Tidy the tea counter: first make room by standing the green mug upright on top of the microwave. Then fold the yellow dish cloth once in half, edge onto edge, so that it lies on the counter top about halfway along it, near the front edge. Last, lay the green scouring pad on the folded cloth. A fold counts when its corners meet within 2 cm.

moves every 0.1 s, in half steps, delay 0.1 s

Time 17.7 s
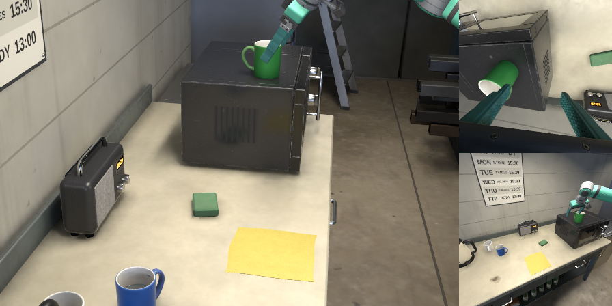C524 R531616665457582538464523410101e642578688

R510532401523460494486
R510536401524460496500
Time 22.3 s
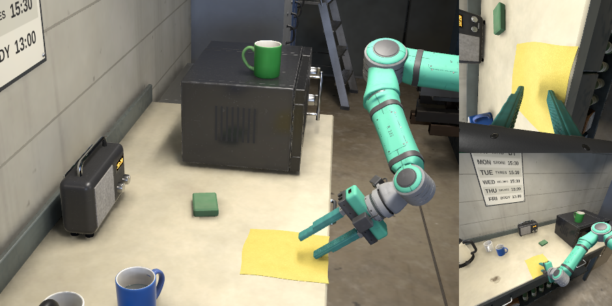C524 R550703568424564512563577490048e601615647

R518502498
hold
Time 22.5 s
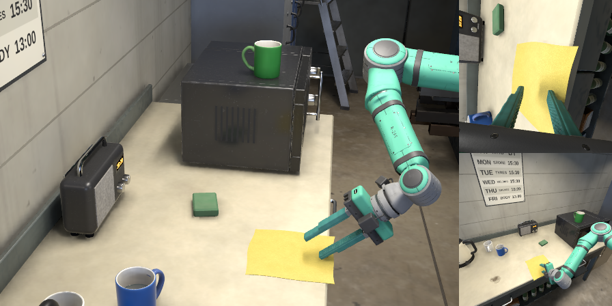C524 R553703567424564512563577490048e601615646

hold
hold
R506486498
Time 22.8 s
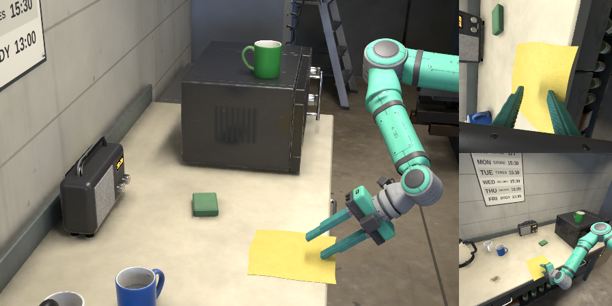C524 R553703567424564512563577490048e601615646

R518474498
R538476496
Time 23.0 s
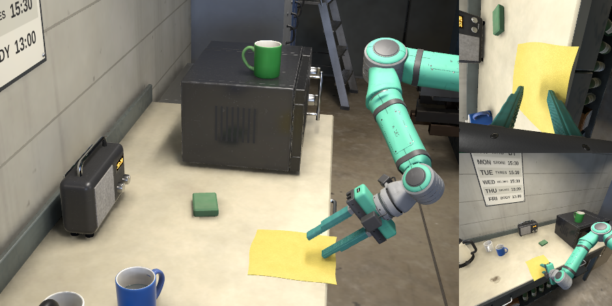C524 R554701567424564512563577490048e601614646

R556490493e495500486
R556510490e491514477
